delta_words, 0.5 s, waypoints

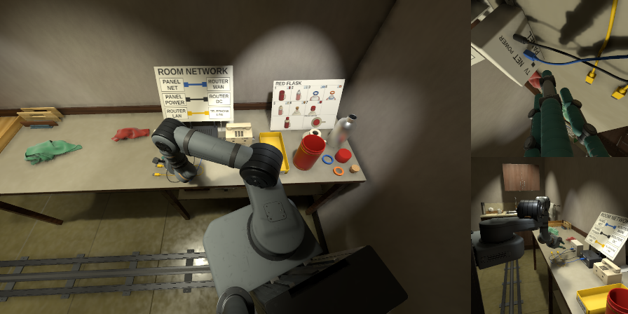R -382 813 550, -59 50 64, 34 87 -37, 34. Base. Camera 897, 0 84 55, 100 0 0

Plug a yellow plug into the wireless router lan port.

R right 15 down 4 near 20 ccw 29 B500500500
